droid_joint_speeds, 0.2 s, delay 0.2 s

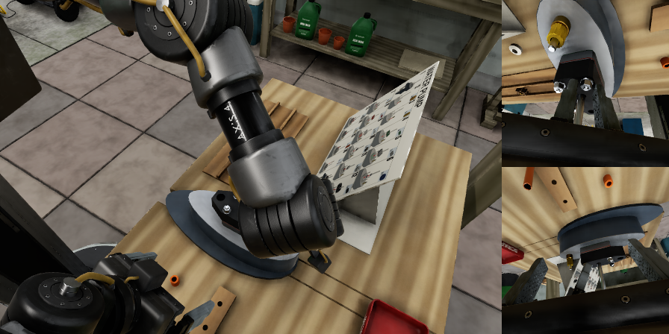R joints 59 22 -59 116 -80 -25 93, 466 -7 992, 17 56 -81, -96 29 0, 110. L joints 95 -10 -143 52 -79 45 -77, 544 160 944, -36 30 -88, -64 -77 0, 22. Torso joints 811. Base. Camera 602 -128 1468, -18 61 -77, 94 34 5

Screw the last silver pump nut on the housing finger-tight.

[0.01, 0.00, 0.00, 0.00, 0.00, 0.01, 0.01, 0.00, 0.00, 0.12, -0.01, -0.06, 0.12, 0.28, 0.62, 0.80, -0.003, 0.000, 0.000, 0.00]
